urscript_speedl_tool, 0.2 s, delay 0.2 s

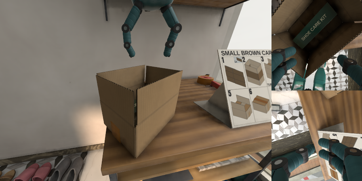R 298 -57 172, 1 97 24, 1 -24 97, 6, tips 0 -12 145, 12 11 147, -12 11 146. L 36 4 263, 0 100 0, 100 0 -2, 74, tips 0 46 145, 12 -45 146, -12 -45 146. Base. Head 8 24. Camera 267, 0 41 91, 100 0 0

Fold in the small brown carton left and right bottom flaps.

speedl(in_tool([0.000, 0.000, 0.000, 0.00, 0.00, 0.00]), a=5) # right
rq_move(243) # right
set_thumb([0.000, 0.000, 0.000]) # right
set_index([0.000, 0.000, 0.000]) # right
set_middle([0.000, 0.000, 0.000]) # right
speedl(in_tool([0.000, 0.000, 0.000, 0.00, 0.00, 0.00]), a=5) # left
rq_move(104) # left
set_thumb([0.000, 0.000, 0.000]) # left
set_index([0.000, 0.000, 0.000]) # left
set_middle([0.000, 0.000, 0.000]) # left
set_base([-0.003, -0.174, 0.34])
set_head([0.00, 0.00])
